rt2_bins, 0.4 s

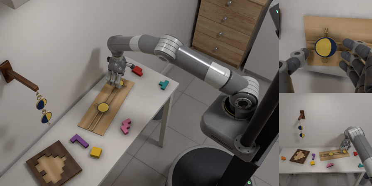R 740 92 66, 0 0 -100, -28 96 0, 72, tips 0 -49 176, 30 46 178, 0 46 178, -30 46 178. Base. Camera -110 957 1434, 39 -49 -78, -76 -64 2

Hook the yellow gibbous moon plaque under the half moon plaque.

0 128 129 107 128 128 128 135 128 128 128 128 128 128 128 128 128 128 128 128 128 128 128
